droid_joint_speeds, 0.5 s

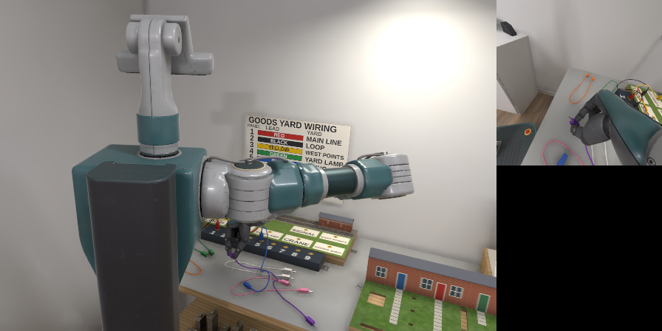R joints 91 67 -118 119 114 -34 -22, 373 -115 94, -33 21 -92, 53 85 0, 0, tips 16 35 124, 16 56 125, 6 45 63, -10 43 56, -22 42 51. Torso joints 731. Camera -616 -199 675, 95 4 -30, 5 -100 2

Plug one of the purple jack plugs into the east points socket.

[-0.32, -0.35, 0.02, -0.33, 0.02, 0.23, -0.16, 1.00, 0.000, 0.000, 0.000, 0.000, 0.000, 0.000, 0.000, 0.000, 0.000, 0.000, 0.000, 0.000, 0.000, 0.000, 0.000, 0.001]
